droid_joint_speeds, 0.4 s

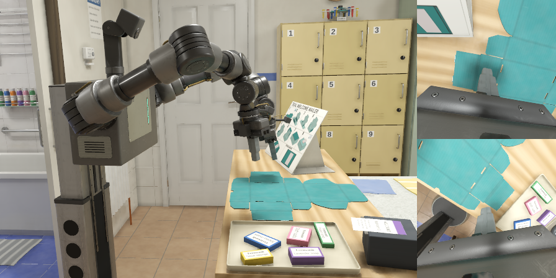R joints 118 11 -111 97 -70 17 -62, 552 -90 176, 14 1 -99, 83 -54 11, 0. L joints 114 25 -126 97 -60 6 -15, 601 238 94, 21 2 -98, 10 -100 0, 0. Torso joints 754. Base. Camera 644 -1244 472, -20 96 -20, 98 20 -3

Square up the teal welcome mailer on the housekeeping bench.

[-0.36, -0.14, 0.00, -0.53, -0.01, -0.26, 1.01, 1.00, -0.01, 0.00, 0.00, -0.01, 0.00, 0.00, -0.01, 1.00, 0.000, 0.000, 0.000, 0.000]
